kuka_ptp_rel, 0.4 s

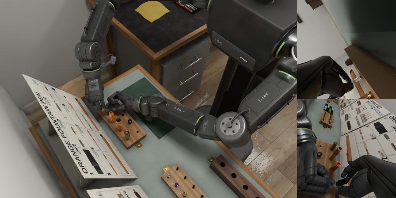R joints 94 48 -109 86 112 -46 -30, 569 -201 103, -7 -5 -100, 54 84 -8, 16, tips 13 25 104, 20 54 105, 5 54 106, -8 34 55, -18 33 49. L joints 62 5 -101 77 -35 -26 24, 557 -197 54, 94 -25 -24, 26 97 1, 0, tips 13 -34 103, 14 -45 104, 6 -37 58, -8 -34 52, -18 -34 47. Torso joints 737. Base. Camera 791 344 917, -37 -45 -81, -78 63 0

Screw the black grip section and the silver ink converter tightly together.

R: PTP_REL {A1 -3.23, A2 -3.61, A3 4.65, A4 -8.25, A5 4.60, A6 -10.76, A7 -16.44}
R: GRIP(5.2)
R: SET_thumb({thumb_x 0.0, thumb_y 3.2, thumb_z -1.0})
R: SET_index({index_x 0.0, index_y -2.8, index_z -1.1})
R: SET_middle({middle_x 0.0, middle_y -2.2, middle_z -1.6})
R: SET_ring({ring_x 0.0, ring_y -0.1, ring_z -1.2})
L: PTP_REL {A1 0.04, A2 -0.04, A3 -0.07, A4 0.08, A5 0.11, A6 -0.13, A7 -0.09}
